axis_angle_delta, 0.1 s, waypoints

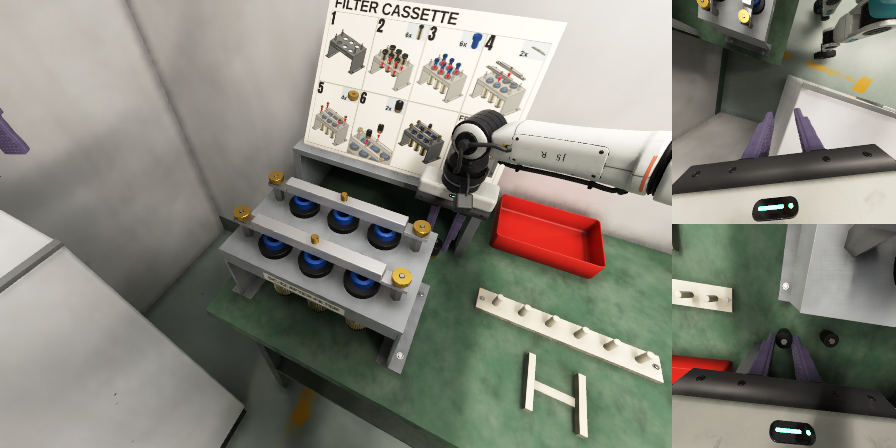R 557 -188 76, 0 0 -100, 40 92 0, 30. L 401 392 389, 0 0 -100, -100 -5 0, 38. Base. Head 3 49. Camera 148 4 593, 65 4 -76, 5 -100 0

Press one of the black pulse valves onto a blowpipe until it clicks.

right position: -0.2 0.9 7.1; rotation: -0.08 0.09 -0.99 0.3; gripper: 2.0
left position: 0.0 0.0 0.0; rotation: -0.19 -0.24 0.95 0.6
base: 0.0 0.0 0.0
head: 0.2 0.0
